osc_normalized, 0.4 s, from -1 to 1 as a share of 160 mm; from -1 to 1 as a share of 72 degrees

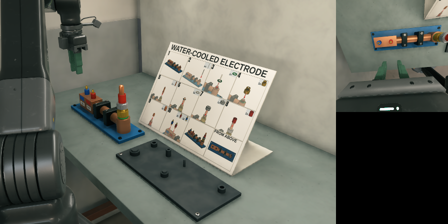R 494 481 184, 0 0 -100, -17 -99 0, 30. Base. Camera -155 -508 555, 68 60 -42, 66 -75 0

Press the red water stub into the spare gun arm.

done
